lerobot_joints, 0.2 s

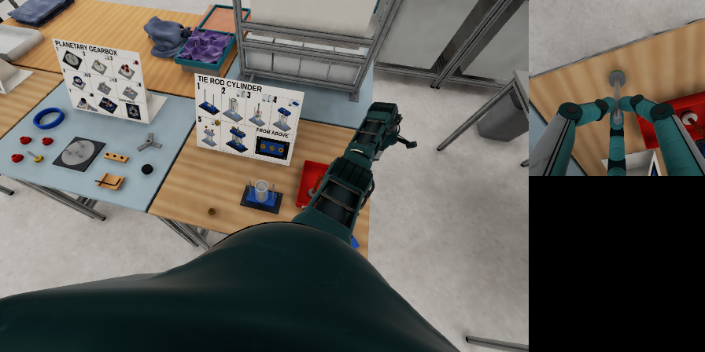R joints 21 53 40 -22 -58 -146, 644 -259 930, 0 0 -100, -64 77 0, 6, tips 0 -10 152, 10 6 152, -10 6 153. Torso joints 728. Base. Camera 95 14 1606, 48 11 -87, 21 -98 0
{"j1.pos": 21.4, "j2.pos": 52.8, "j3.pos": 39.8, "j4.pos": -21.5, "j5.pos": -57.9, "j6.pos": -145.5, "grip.pos": 4, "thumb_x.pos": 0.0, "thumb_y.pos": -10.4, "thumb_z.pos": 151.9, "index_x.pos": 10.0, "index_y.pos": 5.7, "index_z.pos": 152.2, "middle_x.pos": -9.9, "middle_y.pos": 5.7, "middle_z.pos": 152.6, "t1.pos": 728.0, "forward.pos": 0.0, "left.pos": 0.0, "turn_left.pos": 0.0}

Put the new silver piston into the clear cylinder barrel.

{"j1.pos": 21.4, "j2.pos": 53.0, "j3.pos": 39.7, "j4.pos": -21.6, "j5.pos": -58.0, "j6.pos": -145.5, "grip.pos": 5, "thumb_x.pos": 0.0, "thumb_y.pos": 6.7, "thumb_z.pos": 141.7, "index_x.pos": -12.5, "index_y.pos": -7.2, "index_z.pos": 135.9, "middle_x.pos": 13.8, "middle_y.pos": -7.5, "middle_z.pos": 135.6, "t1.pos": 728.0, "forward.pos": 0.0, "left.pos": 0.0, "turn_left.pos": 0.0}
